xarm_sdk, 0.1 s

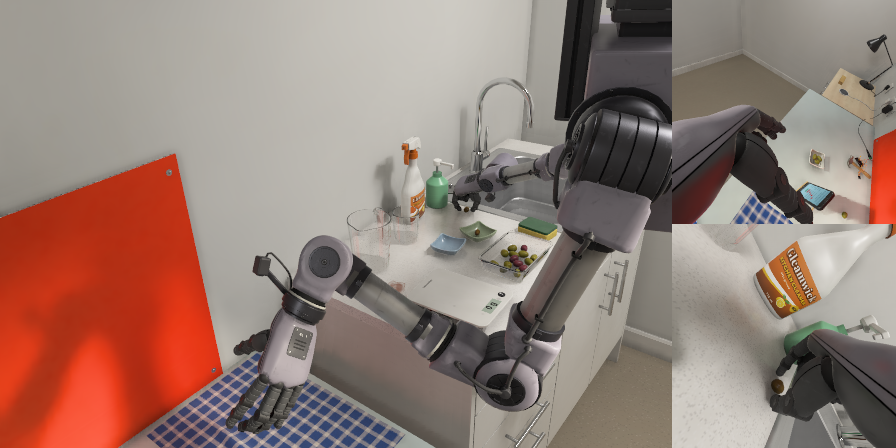R 380 -735 17, 3 -40 -91, 99 -11 8, 14, tips 14 26 124, 22 67 126, 5 43 74, -11 40 66, -27 38 59. L 504 412 267, 72 10 -69, 43 -84 32, 96, tips 15 12 123, 26 -105 124, 5 -106 125, -16 -106 122, -40 -102 103. Base. Camera 99 924 851, 36 -81 -47, -93 -37 -7
right.set_servo_cartesian([380.4, -735.4, 16.6, 174.9, 23.3, 81.8])
right.set_gripper_position(123)
right.move_thumb(14.0, 26.2, 124.5)
right.move_index(22.2, 67.1, 126.0)
right.move_middle(5.0, 43.2, 73.9)
right.move_ring(-11.3, 39.9, 65.8)
right.move_little(-27.1, 37.8, 59.2)
left.set_servo_cartesian([504.0, 411.5, 266.8, 154.9, -40.5, 44.0])
left.set_gripper_position(850)
left.move_thumb(15.0, 12.0, 123.1)
left.move_index(25.9, -105.4, 124.4)
left.move_middle(5.0, -106.2, 125.3)
left.move_ring(-16.1, -106.3, 121.7)
left.move_little(-39.7, -102.0, 103.2)
base.move(0.0, 0.0, 0.0)

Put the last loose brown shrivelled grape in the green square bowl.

right.set_servo_cartesian([379.1, -734.8, 14.3, 174.9, 23.2, 81.8])
right.set_gripper_position(58)
right.move_thumb(15.0, 31.2, 124.5)
right.move_index(21.3, 61.1, 126.0)
right.move_middle(5.0, 43.8, 73.5)
right.move_ring(-11.5, 39.9, 65.9)
right.move_little(-27.4, 37.7, 58.6)
left.set_servo_cartesian([503.8, 411.9, 267.1, 154.9, -40.5, 44.0])
base.move(0.0, 0.1, 0.0)
